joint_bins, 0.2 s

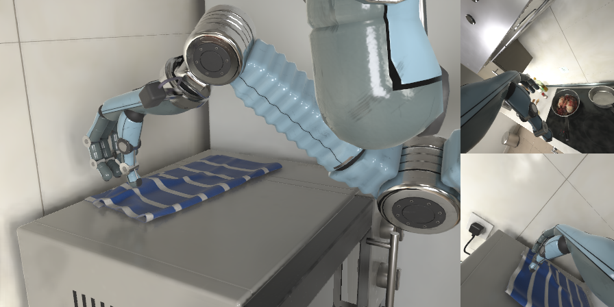R joints 21 47 22 96 9 -88 33, 499 -593 1327, 4 -5 -100, 62 -78 6, 32, tips 16 65 127, 24 113 128, 6 113 127, -11 114 122, -27 116 106. L joints 98 42 -55 107 61 -101 78, 515 -19 1519, 0 0 -100, -100 0 0, 108, tips 16 -23 126, 25 -155 127, 7 -155 127, -11 -156 122, -28 -156 103. Torso joints 705. Camera 485 45 1523, -21 -94 -27, -98 22 -2

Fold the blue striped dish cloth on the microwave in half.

108 118 126 147 107 149 140 76 128 128 128 128 128 128 128 128 128 128 128 128 128 128 128 128 128 128 128 128 128 128 255 128 128 128 128 128 128 128 128 128 128 128 128 128 128 128 128
